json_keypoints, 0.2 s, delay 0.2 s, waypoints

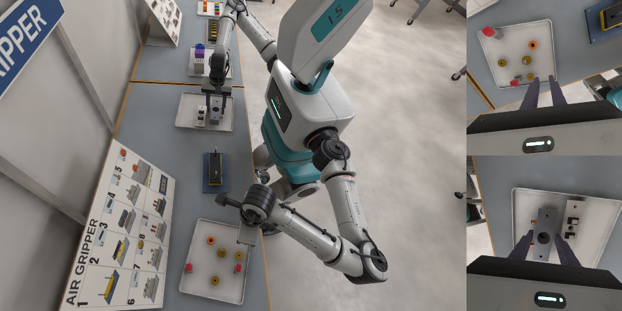R 326 -223 895, 0 0 -100, 96 -29 0, 58. L 355 381 964, 0 0 -100, -39 -92 0, 26. Base. Camera 499 542 1676, -21 -52 -83, -97 22 10
{"right": {"points": [326.5, -222.5, 1015.5, 289.0, -211.6, 895.5, 363.8, -234.1, 895.5]}, "left": {"points": [354.7, 380.9, 1083.7, 345.8, 359.5, 963.7, 363.7, 401.7, 963.6]}, "base": [0.0, 0.0, 0.000]}

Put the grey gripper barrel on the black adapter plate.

{"right": {"points": [326.1, -222.7, 1011.9, 308.0, -217.4, 891.9, 344.4, -228.4, 892.0]}, "left": {"points": [355.0, 382.6, 1083.2, 345.4, 360.6, 963.4, 363.2, 402.8, 963.0]}, "base": [0.4, 0.1, 0.000]}
